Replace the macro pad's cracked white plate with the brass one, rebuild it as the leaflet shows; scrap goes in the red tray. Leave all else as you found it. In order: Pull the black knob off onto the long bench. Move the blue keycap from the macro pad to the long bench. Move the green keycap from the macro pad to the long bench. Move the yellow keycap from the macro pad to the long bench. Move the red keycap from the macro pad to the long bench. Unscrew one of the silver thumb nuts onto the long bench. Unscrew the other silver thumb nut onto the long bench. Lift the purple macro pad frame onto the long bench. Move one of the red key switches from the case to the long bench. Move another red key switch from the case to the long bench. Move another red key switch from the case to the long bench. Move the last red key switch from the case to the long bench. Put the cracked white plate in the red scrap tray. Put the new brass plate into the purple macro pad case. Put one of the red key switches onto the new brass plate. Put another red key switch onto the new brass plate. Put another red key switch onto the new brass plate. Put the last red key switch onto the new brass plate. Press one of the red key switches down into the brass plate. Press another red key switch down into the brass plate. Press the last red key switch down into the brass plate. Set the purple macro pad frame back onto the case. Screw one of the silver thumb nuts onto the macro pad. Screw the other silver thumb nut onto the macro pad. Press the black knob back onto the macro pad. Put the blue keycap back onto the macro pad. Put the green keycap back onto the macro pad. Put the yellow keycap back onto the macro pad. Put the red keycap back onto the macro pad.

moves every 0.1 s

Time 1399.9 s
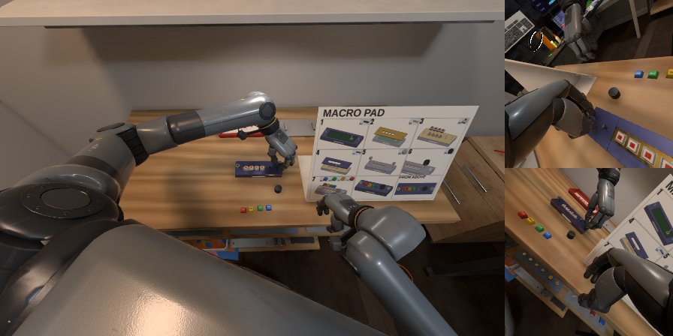C556 R554636304500600501478499597031t517523623i526571625m506571625r487540567e598605203 L522639350498600504419496559004t517464623i524443624m506445624r486457556e428583325 E522556

L500500500500523500500
L500500500500523500500t499493498m500502499
L500501501500523500500
L500500501500520501500
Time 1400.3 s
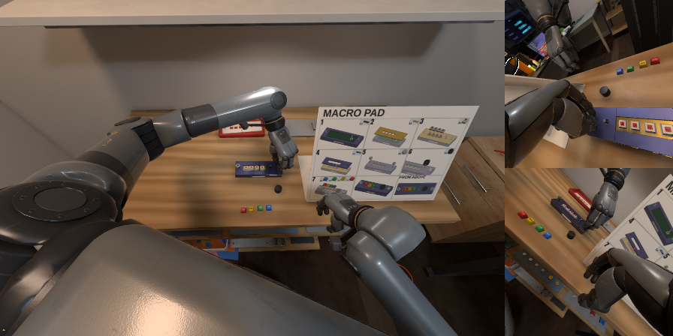C556 R554636304500600501478499597031t517523623i526571625m506571625r487540567e598605203 L522639350500600504441497580004t517464623i524443624m506445624r486457556e436582328 E522556

L500500500500514501500
L500501500500508500500
hold
hold
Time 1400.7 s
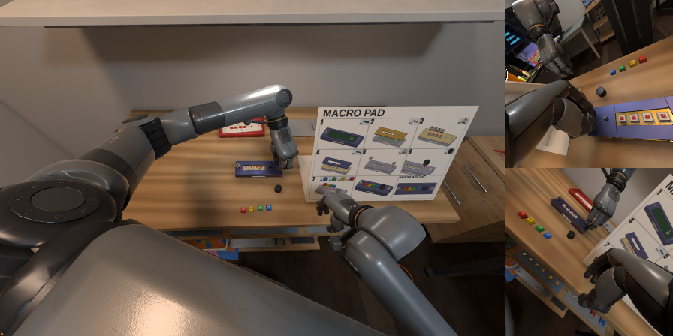C556 R554636304500600501478499597031t517523623i526571625m506571625r487540567e598605203 L522639351500600504453497588004t516464623i524443624m506445625r486457556e440581329 E522556

hold
Lt500496499i500503499m500502499
L500500500500498500500t500499500i500501500m500501500
L500500500500491500500t500501500i500499500m500499500
L500499500500481501500t500501500i500498500m500498500
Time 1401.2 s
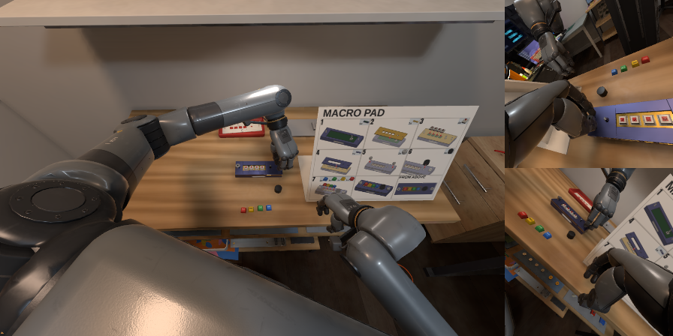C556 R554636304500600501478499597031t517523623i526571625m506571625r487540567e598605203 L522639351500600504448496585005t516465624i524443625m506444625r486457556e439582329 E522556

L500499500500469500500t500502500i500497500m500497500
L500498501500459500500t500502500i500497500m500497500
L499498500500455500500t500503500i500497500m500497500
L500498500501455500500i500498500
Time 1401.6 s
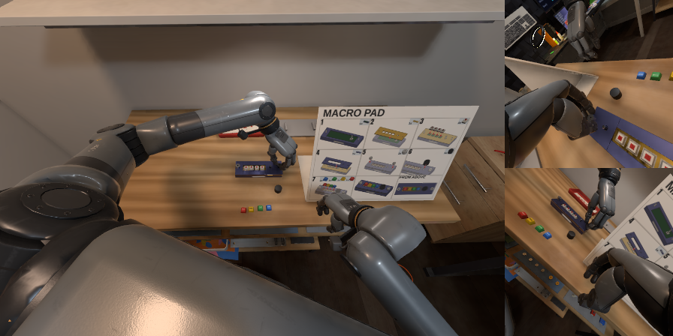C556 R554636304500600501478499597031t517523623i526571625m506571625r487540567e598605203 L523638350496600503411496545012t516468624i525439625m506440625r486457556e426584324 E522556

L500499499501455500500t500501500
L501499499500455499500t500499500
L501499499500455499500m500499500r500500501
L501500499501455499500m500498500r500501503
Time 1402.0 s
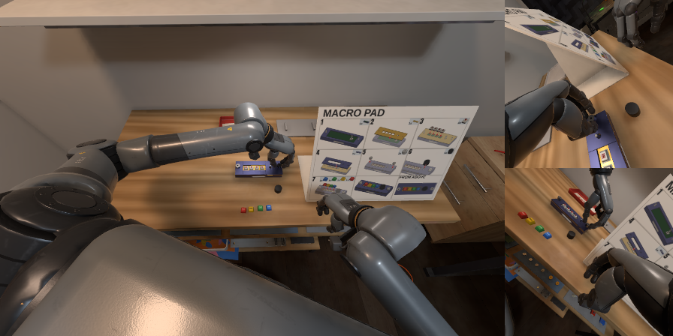C556 R554636304500600501478499597031t517523623i526571625m506571625r487540567e598605203 L524637350495600500402495480013t516469624i525438625m506439625r486457556e417588315 E522556

L501501499501455500500t501500500r500501505
L501502500501454500500r500501505
L501502501501454501500r500501505
L501502500501456501500t500501500r500501505
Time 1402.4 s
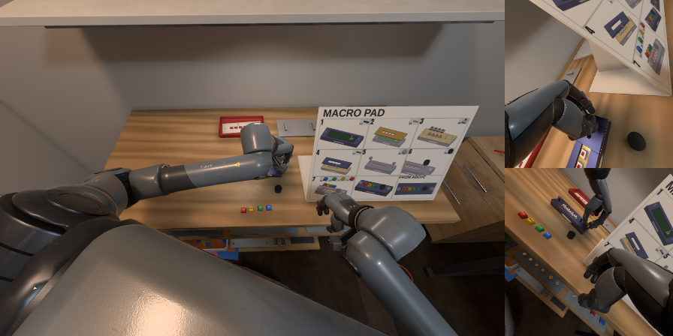C556 R554636304500600501478499597031t517523623i526571625m506571625r487540567e598605203 L526638350497600497436496424014t517468624i525438625m506438625r487459562e422602306 E522556

L501502500501464501500r500501504
L501502500500473501500
L500501500500485501500r500500502
Lr500500501
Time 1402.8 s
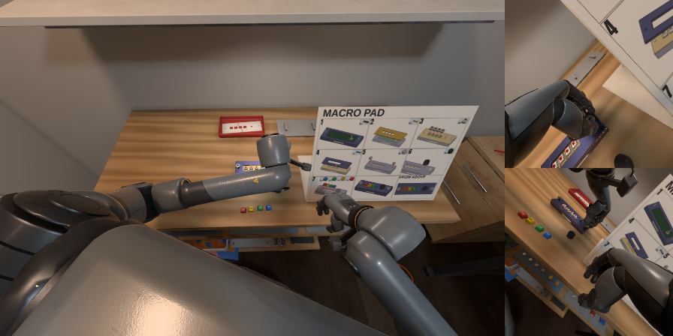C556 R554636304500600501478499597031t517523623i526571625m506571625r487540567e598605203 L526638351498600496470496405015t517469624i525438625m506438625r487460566e432609302 E522556

hold
hold
Lt500497500i500503500m500503500
Lt500495500i500505500m500506500
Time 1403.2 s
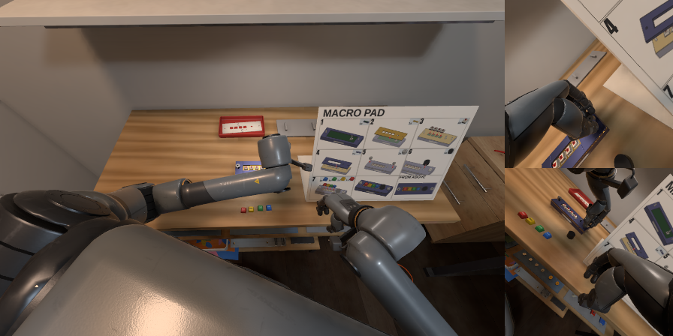C556 R554636304500600501478499597031t517523623i526571625m506571625r487540567e598605203 L526638351498600497471496404013t517468624i525439625m506439625r487460567e432609302 E522556

Lt500495500i500505500
Lt500499500i499506500m500506500
Lt500497499i500502499m500501499
Lt500493498i500503499m500503498r500500499
Lt501490497i500503498r500500497
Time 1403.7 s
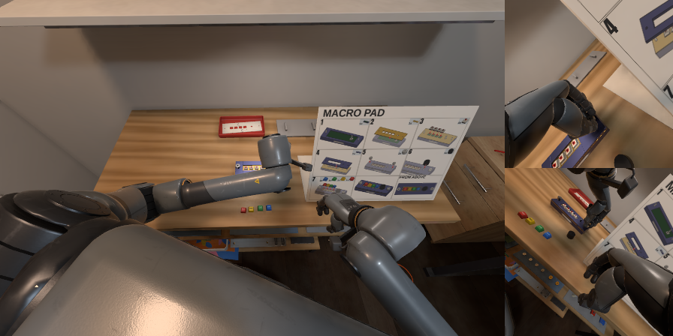C556 R554636303500600501478499597031t517523623i526571625m506571625r487540567e598605203 L526638351497600497471496404008t517467624i524442625m506443625r487459566e432609302 E522556

L500501500m500503498
Li500504498m500504498r500500497
Lr500500497
L500501500m500504499
Lr500500497
hold
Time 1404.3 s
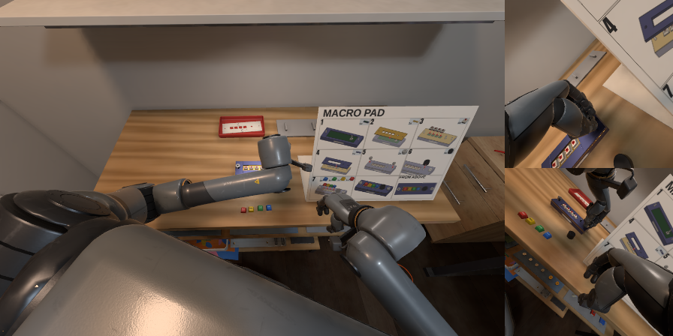C556 R554636304500600501478499597031t517523623i526571625m506571625r487540567e598605203 L526639351497600497471496404007t517466623i524442624m506443625r487459561e432609302 E522556

Lr500500497
L500501500500501500500
L500501500500506500500
L500500500500512500500r500499498
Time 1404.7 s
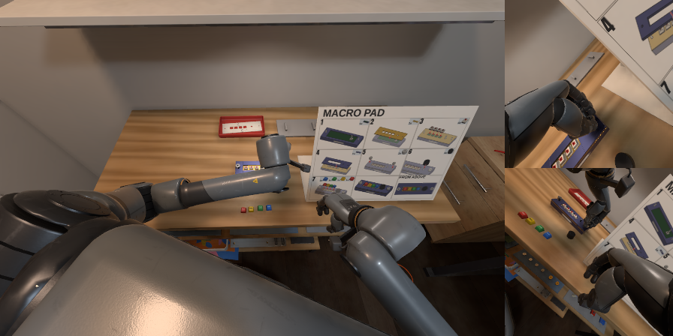C556 R554636304500600501478499597031t517523623i526571625m506571625r487540567e598605203 L526639351497600497468496405007t517466623i524442624m506443625r487459558e431608302 E522556

L500500500500520500500
L500501500500526500500
L499501500500529500500r500498499
L499500500500529500500
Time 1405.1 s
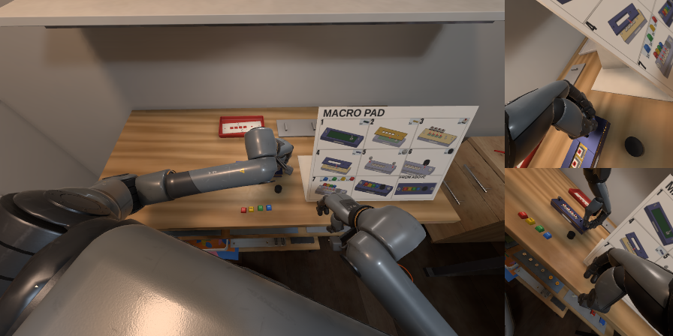C556 R554636304500600501478499597031t517523623i526571625m506571625r487540567e598605203 L526639350496600499433496426006t517465623i525442624m506443625r486458556e424603305 E522556

L500500501500529500500
L500500501499529500500
L499500501499528500500
L499501501500528500500
